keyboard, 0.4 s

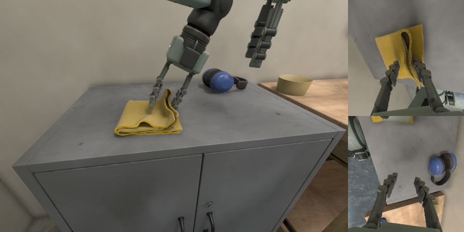R 197 52 393, -3 98 21, 19 -20 96, 50. L -30 172 363, -44 90 -4, 90 44 8, 40. Camera 220, 0 50 87, 100 0 0

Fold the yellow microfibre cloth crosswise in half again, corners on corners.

L> d25 r1 w5 i1 l7
